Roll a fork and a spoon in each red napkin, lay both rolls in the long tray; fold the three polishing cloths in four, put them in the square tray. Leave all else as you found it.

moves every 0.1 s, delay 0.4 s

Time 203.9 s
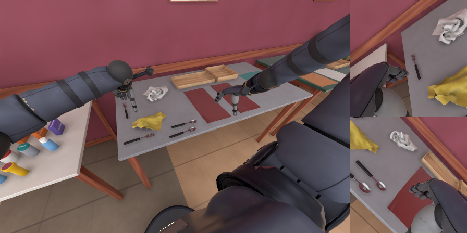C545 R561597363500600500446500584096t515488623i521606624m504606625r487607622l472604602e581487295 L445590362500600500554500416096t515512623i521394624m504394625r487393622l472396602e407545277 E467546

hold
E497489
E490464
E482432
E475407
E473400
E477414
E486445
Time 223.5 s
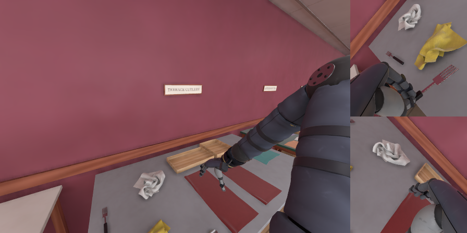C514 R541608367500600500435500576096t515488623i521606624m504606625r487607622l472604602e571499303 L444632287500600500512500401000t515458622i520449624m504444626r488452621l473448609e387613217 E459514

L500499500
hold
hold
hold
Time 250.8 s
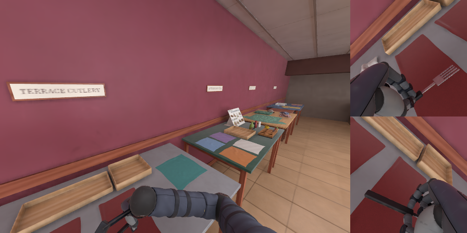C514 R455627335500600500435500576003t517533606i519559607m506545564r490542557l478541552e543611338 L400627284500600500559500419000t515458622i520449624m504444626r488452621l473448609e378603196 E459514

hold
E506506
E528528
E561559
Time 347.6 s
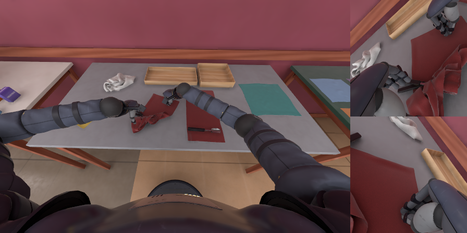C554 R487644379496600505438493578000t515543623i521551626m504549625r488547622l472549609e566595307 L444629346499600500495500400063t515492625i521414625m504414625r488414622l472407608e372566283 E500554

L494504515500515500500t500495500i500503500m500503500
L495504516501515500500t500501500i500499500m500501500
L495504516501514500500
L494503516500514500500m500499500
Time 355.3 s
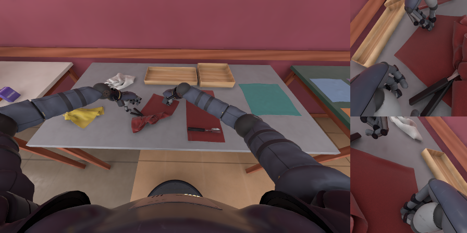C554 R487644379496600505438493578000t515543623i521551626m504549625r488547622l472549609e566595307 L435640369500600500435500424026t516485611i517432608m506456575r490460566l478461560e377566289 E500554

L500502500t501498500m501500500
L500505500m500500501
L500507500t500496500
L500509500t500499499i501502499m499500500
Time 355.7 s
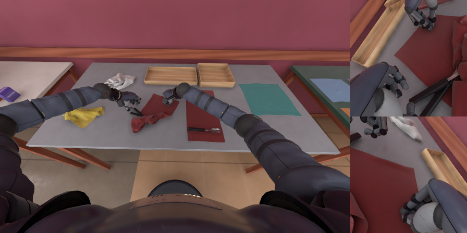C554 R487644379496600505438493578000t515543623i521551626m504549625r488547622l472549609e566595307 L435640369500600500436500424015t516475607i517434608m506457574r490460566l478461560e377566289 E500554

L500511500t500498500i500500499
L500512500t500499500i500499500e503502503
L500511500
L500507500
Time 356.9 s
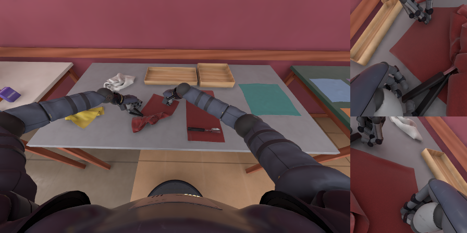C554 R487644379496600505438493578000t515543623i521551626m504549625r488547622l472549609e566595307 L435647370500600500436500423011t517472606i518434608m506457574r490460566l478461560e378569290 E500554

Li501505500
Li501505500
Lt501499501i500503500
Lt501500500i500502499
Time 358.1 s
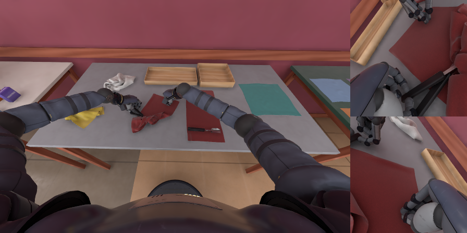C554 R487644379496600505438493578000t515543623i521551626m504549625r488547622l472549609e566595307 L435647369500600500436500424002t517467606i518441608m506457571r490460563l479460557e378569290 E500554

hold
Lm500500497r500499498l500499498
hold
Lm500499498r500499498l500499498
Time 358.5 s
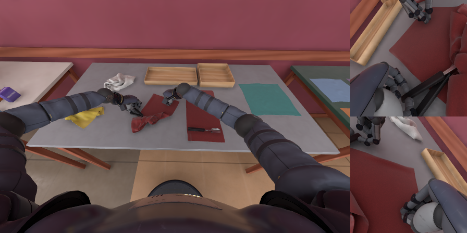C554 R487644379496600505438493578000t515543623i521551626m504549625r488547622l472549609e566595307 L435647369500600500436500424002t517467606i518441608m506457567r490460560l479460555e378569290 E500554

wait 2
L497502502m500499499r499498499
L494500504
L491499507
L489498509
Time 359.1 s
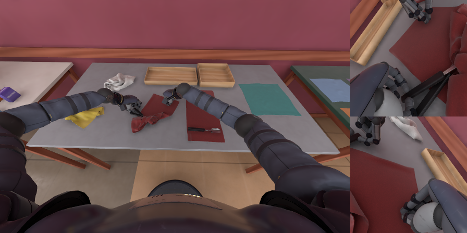C554 R487644379496600505438493578000t515543623i521551626m504549625r488547622l472549609e566595307 L435647369500600500436500424003t517467606i518441608m506456563r490458556l478458551e378569290 E500554

L488498509
R500501500 L489499509
L489499510
L488500510
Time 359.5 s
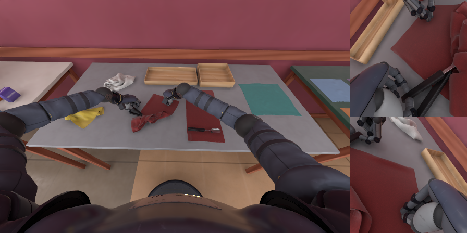C554 R487644379496600505438493578000t515543623i521551626m504549625r488547622l472549609e566595307 L432647371500600500436500424003t517467606i518442608m506455562r490457555l478458551e379569290 E500554

L488500510
L489499510
L490499510
L490499509
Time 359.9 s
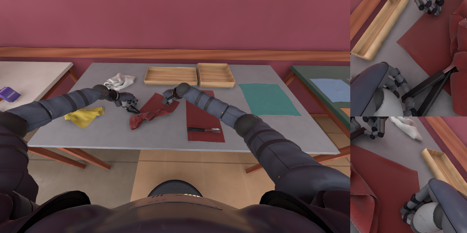C554 R487644379496600505438493578000t515543623i521551626m504549625r488547622l472549609e566595307 L427647375500600500435500424003t518467606i518442608m506455562r490457555l478458551e380570291 E500554

L491500507
L494500505
hold
hold
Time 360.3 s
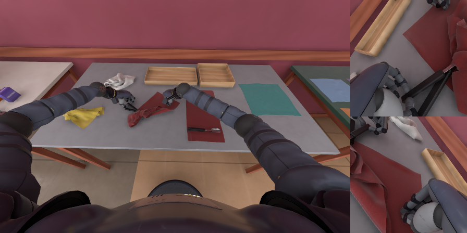C554 R487644379496600505438493578000t515543623i521551626m504549625r488547622l472549609e566595307 L422646380500600500436500424003t518467606i518442608m506455562r490457555l478458551e381572292 E500554

L500500500t499495497i501505498
hold
hold
hold
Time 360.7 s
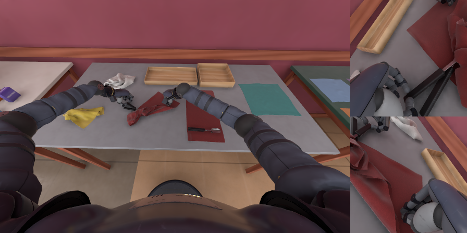C554 R487644379496600505438493578000t515543623i521551626m504549625r488547622l472549609e566595307 L420646382500600500436500423003t518467606i518442608m506455562r490457555l478458551e382572293 E500554

hold
hold
hold
hold
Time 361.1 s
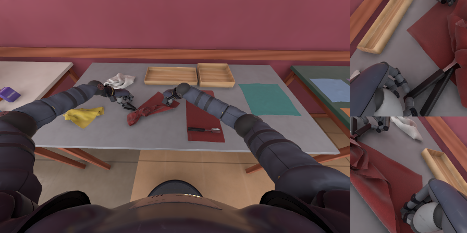C554 R487644379496600505438493578000t515543623i521551626m504549625r488547622l472549609e566595307 L420646382500600500436500424003t517466606i518441608m506455562r490457555l478458551e382572293 E500554

R501500502 L496500501500499500500
R503500505501500500500 L492500503500498500500
R504501507 L488500504500496500500
R505501508501500500500 L487500504500495500500
R505500508501500500500 L485499504500495500500
R505501508502500500500 L485499505500496500500
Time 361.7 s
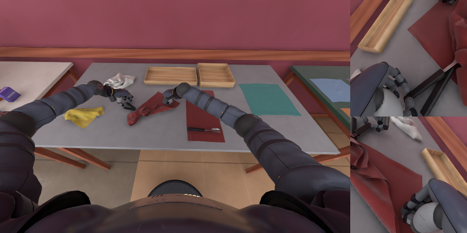C554 R487644380496600505438493578000t515543623i521551626m504549625r488547622l472549609e566595307 L418646382500600500436500423003t517466606i518441608m506455562r490457555l478458551e382572293 E500554

R505501508 L485499505500495500500e500498502
R505501507501500500500 L486500504500495500500e499495500
R505501507501500500500e501496502 L485499504500495500500
R505501508502501500500e501496502 L485499505500495500500
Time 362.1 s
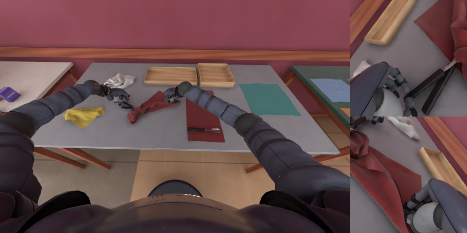C554 R489644383496600507438492578000t515543623i521551626m504549625r488547622l472549609e566594308 L412646384500600500442500419003t517466606i518441609m506455562r490457555l478458551e382572293 E500554

R505501508 L484499505500496500500
R505501507501500500500 L485500504500496500500
R505501508 L485500503500495501500
R505501508501500500500 L485500503500495501500
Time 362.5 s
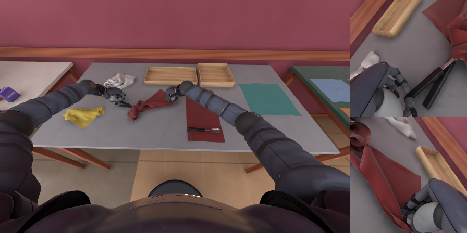C554 R491644386496599509438490578000t515543623i521551626m504549625r488547622l472549609e566594308 L406646386500600500449500414003t518466606i518441609m506455562r490457555l478458551e382571293 E500554

R505501508502500500500 L484500504501496500500
R506501508 L484501503500496500500
R505501508501500500500 L484501503500496500500
R505501508502500500500 L486501503500496500500
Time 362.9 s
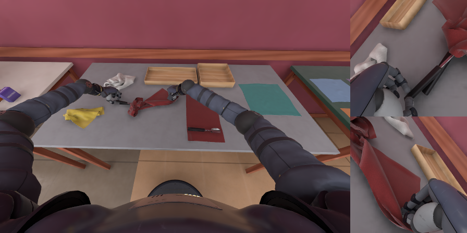C554 R493644390496599511438489578000t515543623i521551626m504549625r488547622l472549609e566592309 L399646388500600500455500411003t518466606i518441609m506455562r490457555l478458551e382572293 E500554

R504501506 L489501502500497500500
R503501504 L493500502500498500500
L497500501
Li501507496
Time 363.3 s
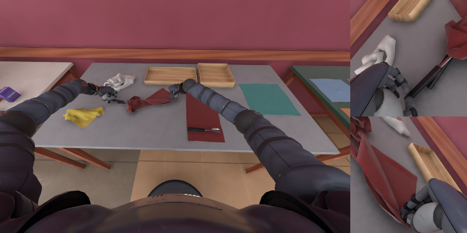C554 R495644393496599513438487577000t515543623i521551626m504549625r488547622l472549609e565592309 L392646389500600500461500408003t518466605i518441609m506455562r490457555l478458551e382572293 E500554

hold
hold
hold
hold
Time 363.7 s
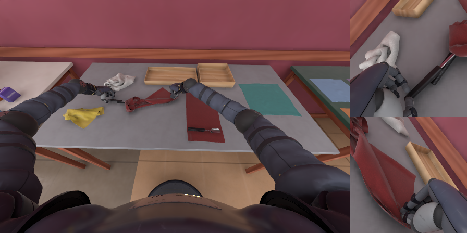C554 R496644395496599514438487577000t515543623i521551626m504549625r488547622l472549609e565592310 L390646390500600500463500407003t518466606i518441609m506455562r490457555l478458551e383573294 E500554

hold
L500500500
hold
hold
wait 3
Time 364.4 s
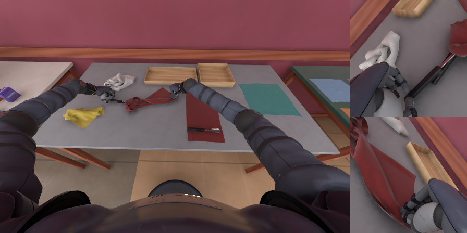C554 R496644395496599514438487577000t515543623i521551626m504549625r488547622l472549609e565592310 L390646390500600500463500407003t517466606i518441609m506455562r490457555l478458551e383573293 E500554

Lt499497498
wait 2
L498500500500499500500
L496500500501499499500
L494500501501498499500
L492500501502497498500
L491500500502497498500
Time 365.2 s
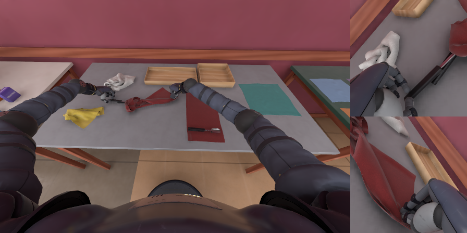C554 R496644395496599514438487577000t515543623i521551626m504549625r488547622l472549609e565592310 L390646390500600500463500407003t517466606i518441609m506455562r490457555l478458551e383573293 E500554

L490500500502498498500
L491500501502498498500
L491501500502497498500
L491500500502497498500
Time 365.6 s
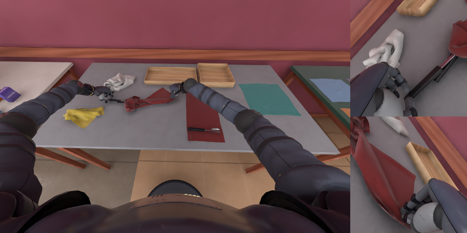C554 R496644395496599514438486577000t515543623i521551626m504549625r488547622l472549609e565592309 L387646390502600502467503406003t518466606i518441609m506455562r490457555l478458551e382573293 E500554

L491500500501497498500
L492500500501497498500
L492501501502498498500
L491501501502498498500
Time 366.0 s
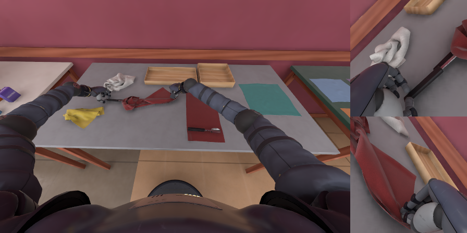C554 R496644395496599514438487577000t515543623i521551626m504549625r488547622l472549609e565592310 L383646390505600506471507405003t517466606i518441609m506455562r490457555l478458551e381575291 E500554

L492500500502497498500
L491500500502497498500
L491500500502497498500
L493500500501498499500
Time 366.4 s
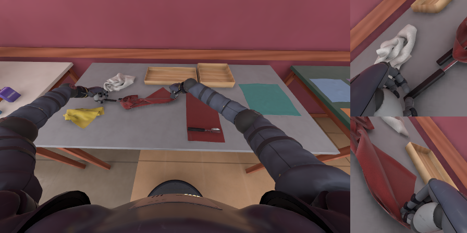C554 R496644395496599514438487577000t515543623i521551626m504549625r488547622l472549609e565592310 L379646391508599508475510404003t517466606i518441609m506455562r490457555l478458551e381576291 E500554

L494500500501499499500
hold
hold
hold
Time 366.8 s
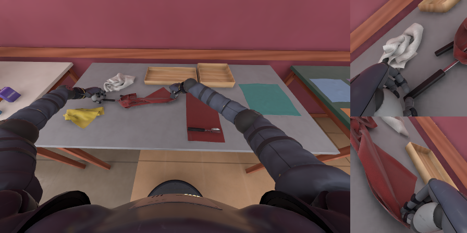C554 R496644395496599514438486577000t515543623i521551626m504549625r488547622l472549609e565592310 L376646391511599511479513403003t517466606i518441609m506455562r490457555l478458551e381577290 E500554

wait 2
R501502498 L500500498 B502500500
R501502495 L500500495 B505500500
R500501492 L499500492 B508500500
R500501490 L500500490 B510500500
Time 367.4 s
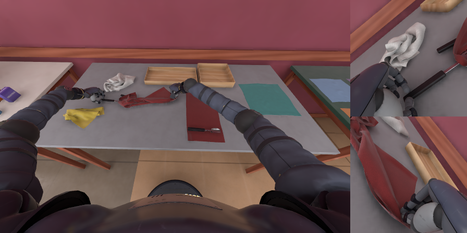C554 R496644395496599514438487577000t515543623i521551626m504549625r488547622l472549609e565592310 L375646391511599512480514403003t517466606i518441609m506455562r490457555l478458551e382578290 E500554

R500502488 L500500488 B512500500
R501501486 L500500487e488492487 B514500500
R501501486 L500500486 B514500500
R500502487 L500500487 B514500500
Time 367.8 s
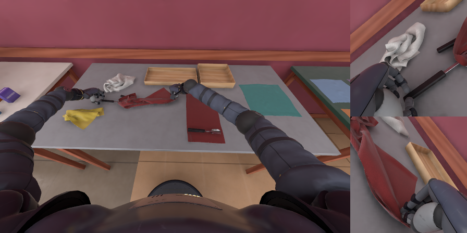C554 R496644393496599514438486577000t515543623i521551626m504549625r488547622l472549609e567593309 L375646389511599512480514403003t517466606i518441609m506455562r490457555l478458551e379577288 E500554

R500501487 L500500487 B513500500
R500501487 L500500488 B512500500
R500501489 L500500489 B511500500
R500501492 L500500491 B509500500
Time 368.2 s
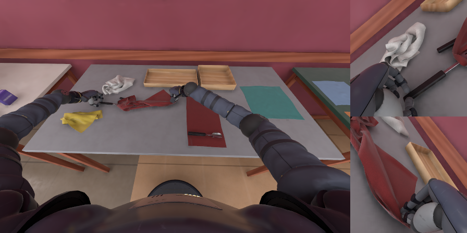C554 R496644387496599514438486577000t515543623i521551626m504549625r488547622l472549609e571595306 L374646383511599512480514403003t517466606i518441609m506455562r490457555l478458551e374574281 E500554

R500501494 L500500494 B506500500
hold
hold
R500500500
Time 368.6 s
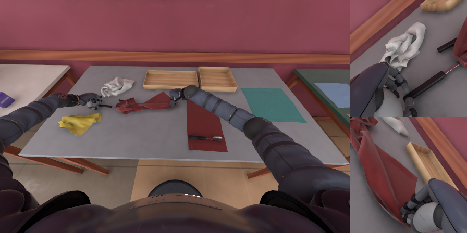C554 R496644381496599514438486577000t515543623i521551626m504549625r488547622l472549609e574597304 L374646377511599512480514403003t517466606i518441609m506455562r490457555l478458551e370573276 E500554

hold
R500500500 L499500500
L497500500
L495500500500500501500
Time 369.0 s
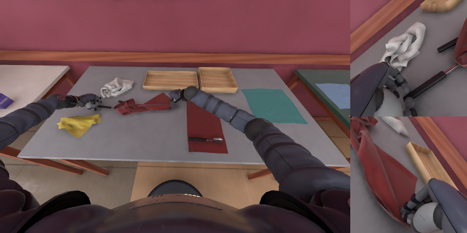C554 R496644380496599514438486577000t515543623i521551626m504549625r488547622l472549609e575597304 L374646376511599512480514403003t517466606i518441609m506455562r490457555l478458551e369572274 E500554

L494500500
L492499501
L492500501500500501500
R501501500 L492500500
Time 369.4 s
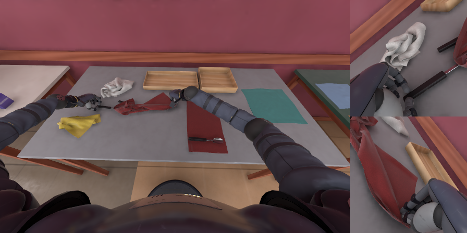C554 R496644380496599514438487577000t515543623i521551626m504549625r488547622l472549609e575597304 L374646376511599512480514403003t517466606i518441609m506455562r490457555l478458551e369572274 E500554

L492500500500499501500
L492500501501499501500
L492499501501500501500
L492499500500500501500
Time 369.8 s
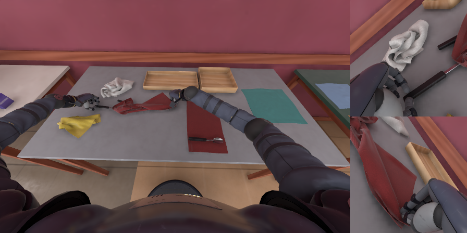C554 R496644380496599514438487577000t515543623i521551626m504549625r488547622l472549609e575597304 L371646376510599512480514403003t517466606i518441609m506455562r490457555l478458551e370573275 E500554

R501501501 L492500500
L492500501500500501500
L492500501
R501502500 L492500501500500501500
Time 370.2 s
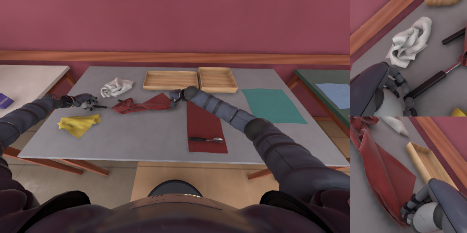C554 R496644380496599514438486577000t515543623i521551626m504549625r488547622l472549609e575597304 L367646376509599513480514403003t517466606i518441609m506455562r490457555l478458551e370574275 E500554

L493500500
L493500500500500501500
L495500501
L498500501
